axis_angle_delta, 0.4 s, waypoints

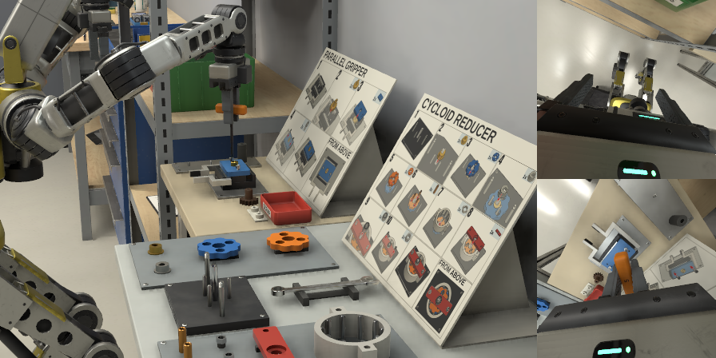R 446 -308 146, 0 0 -100, 70 71 0, 17. L 255 114 224, 0 0 -100, 0 -100 0, 110. Base. Camera -194 -2085 584, 36 89 -29, 92 -38 -1

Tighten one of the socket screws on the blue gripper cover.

right position: 0.0 0.0 -0.1; rotation: 0.00 0.00 1.00 49.9; gripper: 0.0
left position: 0.0 0.0 0.0
base: 0.0 0.0 0.0
